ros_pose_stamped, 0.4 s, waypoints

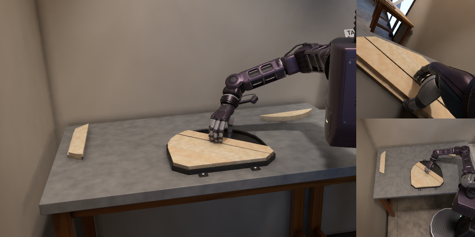R 423 -309 34, 2 18 -98, 29 94 18, 56, tips 13 5 105, 17 73 105, 3 74 106, -11 74 102, -23 75 92. Base. Camera 187 912 527, 29 -90 -32, -95 -29 -5
pose: {position: {x: 0.4229, y: -0.3094, z: 0.0338}, orientation: {x: -0.146, y: -0.985, z: -0.091, w: 0.006}}
gripper: {position: 0.0561}
thumb: {thumb_x: 0.0131, thumb_y: 0.0047, thumb_z: 0.1047}
index: {index_x: 0.0174, index_y: 0.0732, index_z: 0.1055}
middle: {middle_x: 0.0034, middle_y: 0.0737, middle_z: 0.1056}
ring: {ring_x: -0.0109, ring_y: 0.0736, ring_z: 0.1024}
little: {little_x: -0.0232, little_y: 0.0748, little_z: 0.0918}
base: {forward: 0.0000, left: 0.0000, turn_left: 0.000}

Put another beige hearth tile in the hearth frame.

pose: {position: {x: 0.4318, y: -0.3085, z: 0.0345}, orientation: {x: -0.146, y: -0.985, z: -0.091, w: 0.005}}
gripper: {position: 0.0558}
thumb: {thumb_x: 0.0131, thumb_y: 0.0045, thumb_z: 0.1047}
index: {index_x: 0.0174, index_y: 0.0733, index_z: 0.1055}
middle: {middle_x: 0.0034, middle_y: 0.0735, middle_z: 0.1055}
ring: {ring_x: -0.0109, ring_y: 0.0734, ring_z: 0.1024}
little: {little_x: -0.0229, little_y: 0.0744, little_z: 0.0920}
